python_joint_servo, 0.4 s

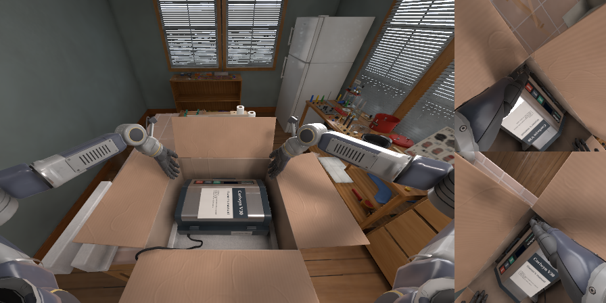R joints 48 92 -96 84 107 -58 117, 569 -130 1219, 13 88 -45, 24 -47 -85, 30, tips 56 104 74, 27 144 97, 4 154 102, -18 145 97, -39 120 89. L joints 53 90 -94 82 107 -61 111, 569 165 1220, 12 -89 -44, -25 -46 85, 29, tips 55 -104 74, 27 -144 96, 4 -153 102, -18 -145 98, -40 -123 85. Torso joints 805. Base. Head 0 41. Camera 119 0 1674, 75 0 -66, 0 -100 0
right.servo_j([0.844, 1.613, -1.682, 1.463, 1.868, -1.005, 2.036])
right.gripper.move(0.030)
right.move_thumb(0.056, 0.104, 0.074)
right.move_index(0.027, 0.144, 0.097)
right.move_middle(0.004, 0.154, 0.102)
right.move_ring(-0.018, 0.145, 0.097)
right.move_little(-0.039, 0.120, 0.089)
left.servo_j([0.919, 1.573, -1.640, 1.433, 1.875, -1.062, 1.930])
left.gripper.move(0.029)
left.move_thumb(0.055, -0.104, 0.074)
left.move_index(0.027, -0.144, 0.096)
left.move_middle(0.004, -0.153, 0.102)
left.move_ring(-0.018, -0.145, 0.098)
left.move_little(-0.040, -0.123, 0.085)
torso.move(0.805)
base.move(0.000, 0.000, 0.000)
head.move(0.001, 0.721)

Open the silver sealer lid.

right.servo_j([0.829, 1.513, -1.763, 1.427, 1.799, -0.918, 2.004])
right.move_index(0.026, 0.143, 0.096)
right.move_middle(0.004, 0.153, 0.102)
right.move_ring(-0.018, 0.144, 0.098)
right.move_little(-0.040, 0.122, 0.086)
left.servo_j([0.903, 1.468, -1.709, 1.404, 1.791, -0.980, 1.910])
left.move_index(0.027, -0.143, 0.097)
left.move_middle(0.004, -0.154, 0.102)
head.move(0.001, 0.720)
